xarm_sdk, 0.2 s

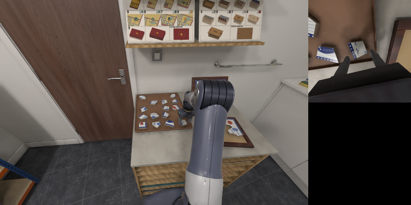R 552 -128 861, 0 0 -100, 11 -99 0, 64. Base. Camera 27 145 1492, 77 -7 -63, -10 -100 0
arm.set_servo_cartesian([551.6, -128.5, 860.7, 179.9, 0.1, 6.3])
arm.set_gripper_position(493)
base.move(0.0, 0.0, 0.0)

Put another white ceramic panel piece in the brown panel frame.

arm.set_servo_cartesian([552.4, -128.4, 856.4, 179.9, 0.1, 6.3])
base.move(0.0, 0.2, 0.0)
